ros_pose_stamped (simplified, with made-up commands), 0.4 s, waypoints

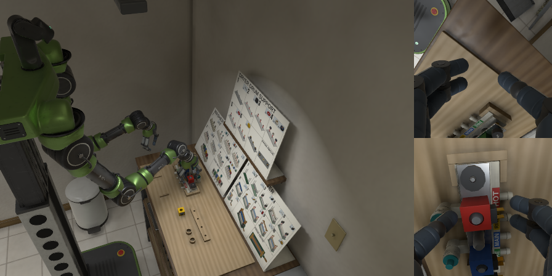R 577 10 81, -5 -2 -100, -100 -2 5, 57, tips 0 -37 145, 12 37 146, -12 37 147. L 446 279 126, -1 0 -100, 83 56 -1, 33, tips 0 25 145, 12 -24 147, -12 -24 147. Base. Camera 172 -1090 1353, 31 70 -65, 92 -38 4
right_pose: {position: {x: 0.5767, y: 0.0104, z: 0.0811}, orientation: {x: 0.713, y: -0.701, z: -0.010, w: 0.023}}
right_gripper: {position: 0.0571}
right_thumb: {thumb_x: 0.0000, thumb_y: -0.0369, thumb_z: 0.1449}
right_index: {index_x: 0.0115, index_y: 0.0372, index_z: 0.1464}
right_middle: {middle_x: -0.0115, middle_y: 0.0374, middle_z: 0.1467}
left_pose: {position: {x: 0.4461, y: 0.2794, z: 0.1256}, orientation: {x: -0.469, y: -0.883, z: 0.003, w: 0.001}}
left_gripper: {position: 0.0325}
left_thumb: {thumb_x: 0.0000, thumb_y: 0.0253, thumb_z: 0.1452}
left_index: {index_x: 0.0115, index_y: -0.0242, index_z: 0.1470}
left_middle: {middle_x: -0.0115, middle_y: -0.0245, middle_z: 0.1469}
base: {forward: 0.0000, left: 0.0000, turn_left: 0.000}

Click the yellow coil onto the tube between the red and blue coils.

right_pose: {position: {x: 0.5748, y: 0.0112, z: 0.0871}, orientation: {x: 0.713, y: -0.701, z: -0.010, w: 0.023}}
right_gripper: {position: 0.0573}
right_thumb: {thumb_x: 0.0000, thumb_y: -0.0372, thumb_z: 0.1449}
right_index: {index_x: 0.0115, index_y: 0.0369, index_z: 0.1464}
right_middle: {middle_x: -0.0115, middle_y: 0.0366, middle_z: 0.1467}
left_pose: {position: {x: 0.4465, y: 0.2791, z: 0.1263}, orientation: {x: -0.469, y: -0.883, z: 0.003, w: 0.001}}
left_gripper: {position: 0.0327}
left_thumb: {thumb_x: 0.0000, thumb_y: 0.0251, thumb_z: 0.1450}
left_index: {index_x: 0.0115, index_y: -0.0240, index_z: 0.1470}
left_middle: {middle_x: -0.0115, middle_y: -0.0244, middle_z: 0.1470}
base: {forward: 0.0002, left: 0.0001, turn_left: 0.000}
